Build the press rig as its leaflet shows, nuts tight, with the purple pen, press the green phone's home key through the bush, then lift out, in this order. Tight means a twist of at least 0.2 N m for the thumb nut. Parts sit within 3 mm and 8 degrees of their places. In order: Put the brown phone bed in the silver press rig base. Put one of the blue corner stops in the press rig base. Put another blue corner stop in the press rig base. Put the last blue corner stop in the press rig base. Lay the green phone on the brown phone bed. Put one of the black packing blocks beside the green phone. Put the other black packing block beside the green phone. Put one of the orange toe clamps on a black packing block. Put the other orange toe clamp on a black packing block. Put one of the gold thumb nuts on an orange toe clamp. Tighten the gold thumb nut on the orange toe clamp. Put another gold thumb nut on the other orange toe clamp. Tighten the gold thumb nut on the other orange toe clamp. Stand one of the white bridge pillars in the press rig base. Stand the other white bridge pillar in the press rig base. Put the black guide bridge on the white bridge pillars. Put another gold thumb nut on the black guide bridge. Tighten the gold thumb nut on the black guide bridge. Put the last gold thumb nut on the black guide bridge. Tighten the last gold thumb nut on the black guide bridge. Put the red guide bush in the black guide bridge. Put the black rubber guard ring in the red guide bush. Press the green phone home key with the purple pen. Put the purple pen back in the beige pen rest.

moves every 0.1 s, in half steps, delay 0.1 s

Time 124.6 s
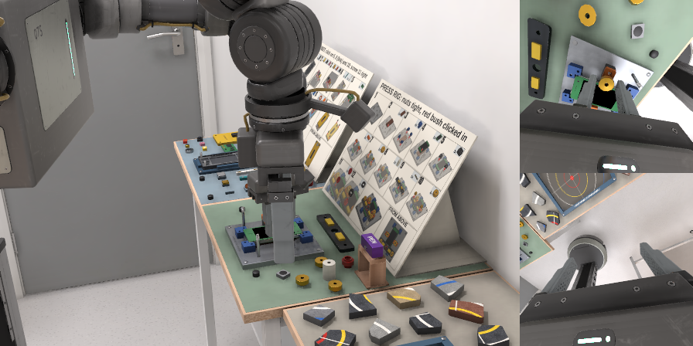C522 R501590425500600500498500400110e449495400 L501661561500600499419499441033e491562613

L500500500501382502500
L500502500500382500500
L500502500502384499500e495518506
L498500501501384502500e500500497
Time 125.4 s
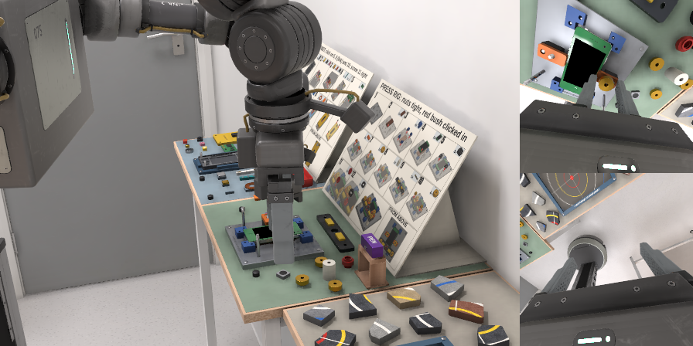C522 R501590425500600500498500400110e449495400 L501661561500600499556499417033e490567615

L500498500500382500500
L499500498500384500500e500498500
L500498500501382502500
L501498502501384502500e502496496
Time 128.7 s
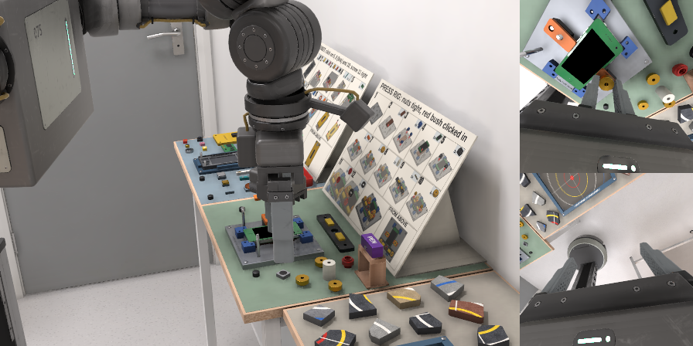C522 R501590425500600500498500400110e449495400 L501661561500600500559500419025e493555609

L500502500500618500500e500494497
L500502500497618500500
L500502500497618500500e500504503
L500502500500618500500
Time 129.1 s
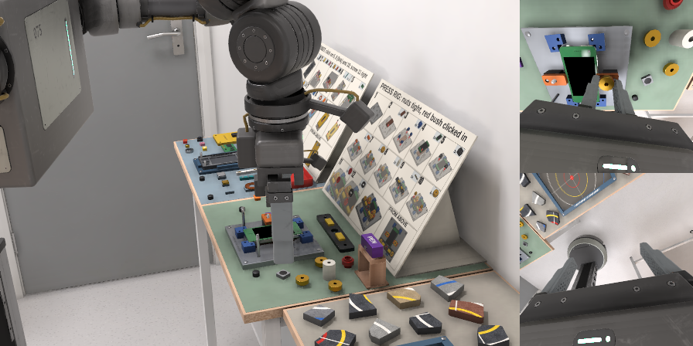C522 R501590425500600500498500400110e449495400 L501661561500600500480500402025e493553608

Re501500502 L502502499500618500500e500506503
L502502499500618500500
L502500499497616500500e500502503
L502500499497616500500e500502503
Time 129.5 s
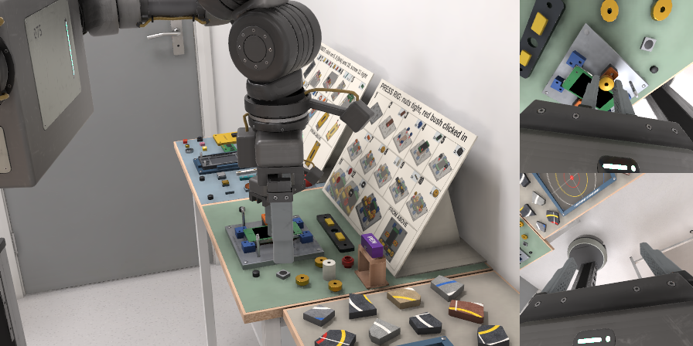C522 R501590425500600500498500400110e449495400 L501661561500600500420500440025e493553608

L502500499498616501500e500506503
L502500499500618500500e498504504
L500500497500616500500
Re502500499 L500502497500618500500e500504503
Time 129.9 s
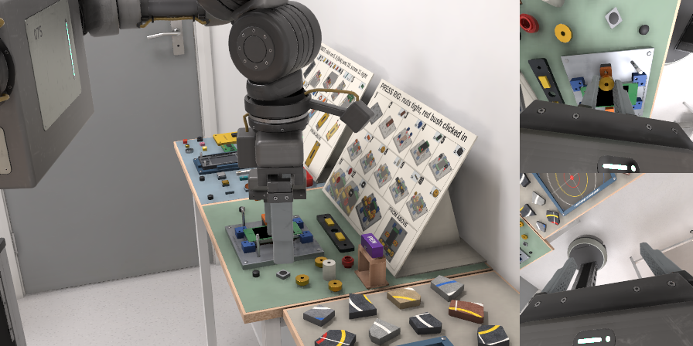C522 R501590425500600500498500400110e448495400 L501661561500600500404500528025e493553608

L500502497498618501500
L500502500498618501500
L500502500498594501500
L500500500499548498500
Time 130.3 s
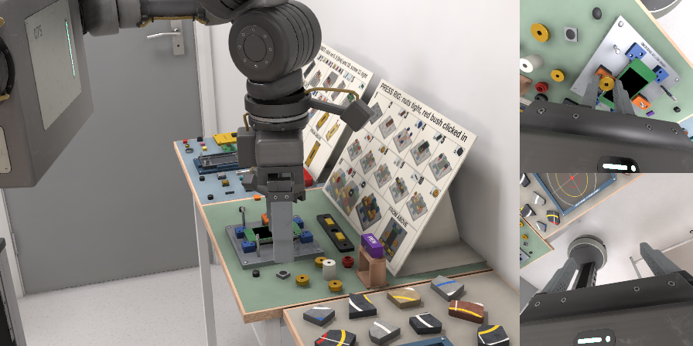C522 R501590425500600500498500400110e449495400 L501661561499600500454500589025e494552607

hold
L500500500500502500500
hold
hold
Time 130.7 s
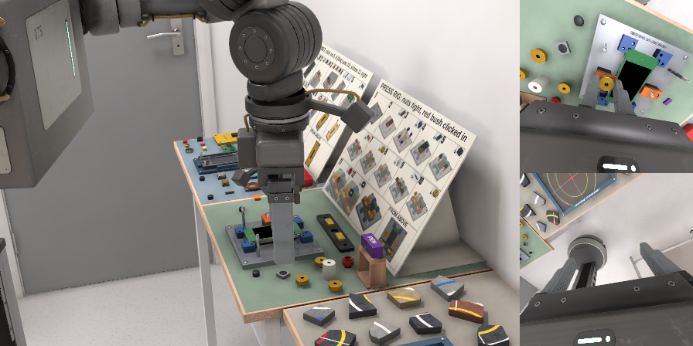C522 R501590425500600500498500400110e449495400 L501661561499600500465500594025e494551607

L500500500500500500514
L500500500500500500509
hold
hold
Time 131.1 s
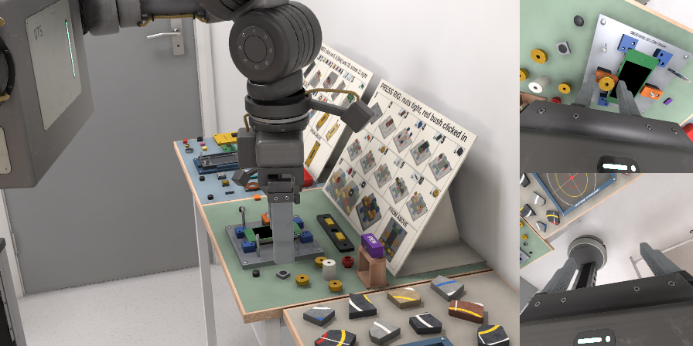C522 R501590425500600500498500400110e449495400 L501661561499600500466500594034e494551607

L500500500500492500500
L500500500500454500500
L500500500500412500500
L500500500500388500500
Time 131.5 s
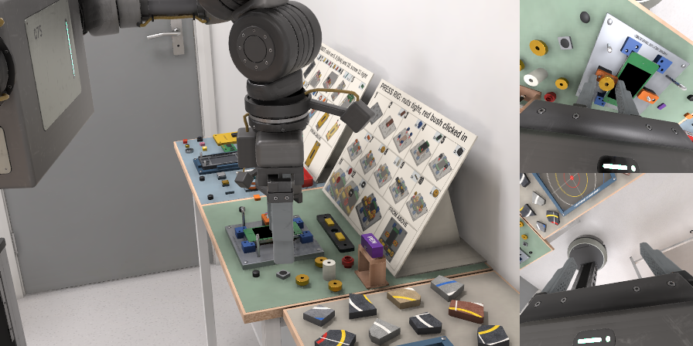C522 R501590425500600500498500400110e449495400 L501661561499600500440500580034e493553608

L500500500500382500500
L500500500500382500500
L500500500500384500500
L500500500500384500500
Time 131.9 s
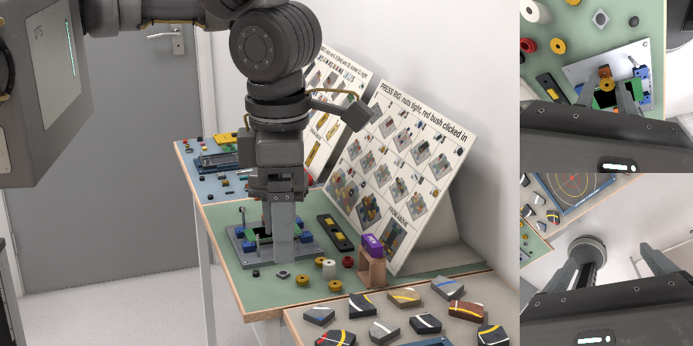C522 R501590425500600500498500400110e449495400 L501661561499600499401500510034e492559611

L500500500500382500500e496518508
L500500500500382500500
L498500501501382502500
L497500500501382502500
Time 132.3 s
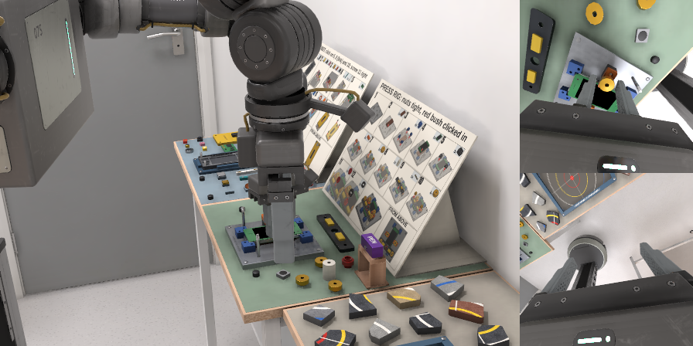C522 R501590425500600500498500400110e449495400 L501661561499600499426499433034e491563613

L498500501500384500500
L498500501502382499500
L500500500500384500500e497514502
L499500498500382500500e502496496
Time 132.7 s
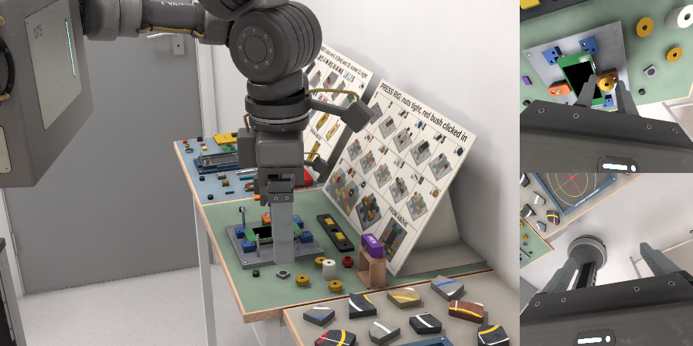C522 R501590425500600500498500400110e449495400 L501661561500600500488500401034e490567615

L500500500501382502500
L499498498501382502500e502496496
L500500500500384500500e502494496
L500500500500384500500
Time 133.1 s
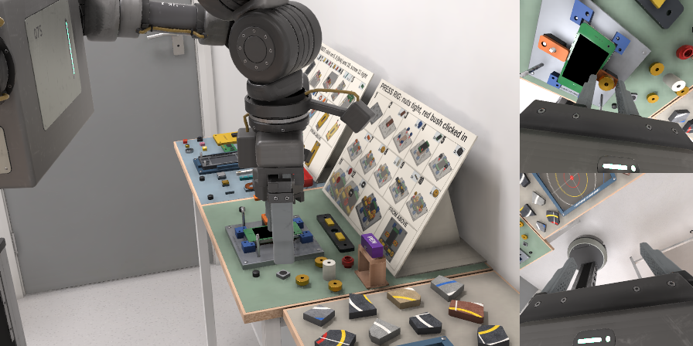C522 R501590425500600500498500400110e449495400 L501661561500600500564500423034e490567615

L498500501500382500500e500500500
L498500501501382502500e500500500
L500498500500384500500
L500500500500382500500e500500500
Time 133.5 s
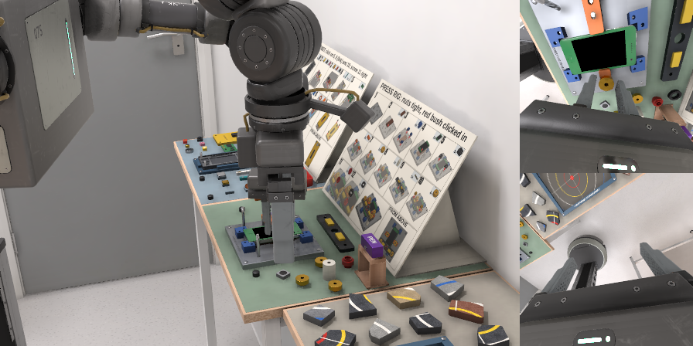C522 R501590425500600500498500400110e449495400 L501661561500600500600500495034e490566615

L501500502500384500500e502494499
L500500500501384502500e500500500
L498500501501382502500e500500500
L500500500500382500500e500500500
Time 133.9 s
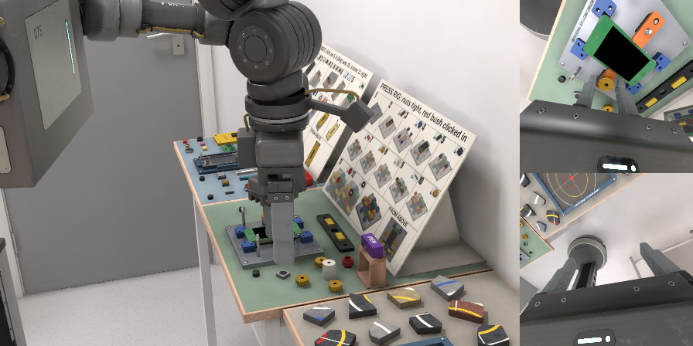C522 R501590425500600500498500400110e449495400 L501661561500600500564500577034e490567615

L500500500500390500500
L499500498500428500500
L500500500500470500500
hold
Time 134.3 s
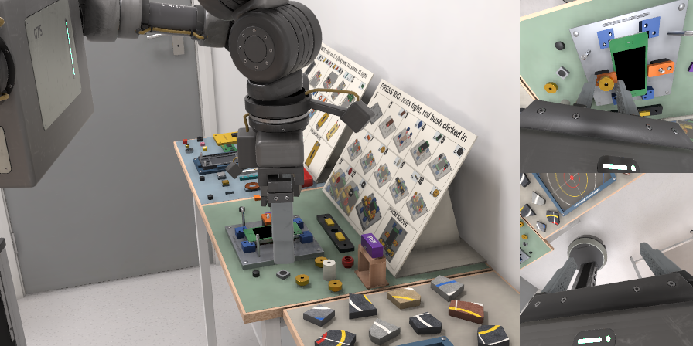C522 R501590425500600500498500400110e449495400 L501661561500600500517500598034e490568615

L498500501500500500466
hold
hold
L500500500
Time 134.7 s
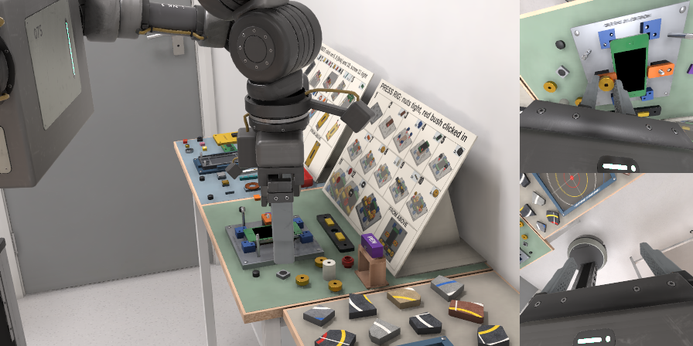C522 R501590425500600500498500400110e449495400 L501661561500600500517500599025e490568615

L500500500500508500500
L500500500500546500500
L500500500500588500500e505480494
L499500498500612500500
